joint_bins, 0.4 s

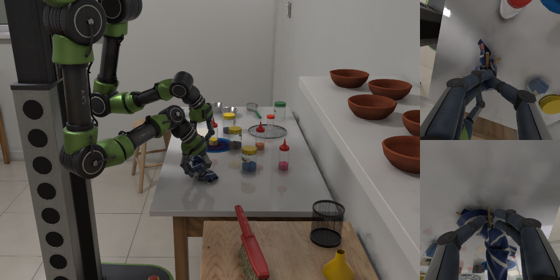R joints -53 -10 111 -30 -72 -112, 351 70 36, 4 23 -97, -99 15 0, 16, tips 0 -17 145, 12 15 147, -12 16 146. L joints -17 -22 135 -22 -81 -137, 362 163 109, 1 -11 -99, 89 45 -4, 0, tips 0 4 142, 12 -3 144, -12 -6 145. Torso joints 618. Base. Camera 507 -1347 728, -7 93 -37, 100 7 -1

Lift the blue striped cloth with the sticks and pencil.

133 122 131 135 142 133 32 128 128 128 128 129 128 128 128 128 127 130 132 128 122 127 0 128 128 128 128 128 128 128 128 128 128 128 128 128
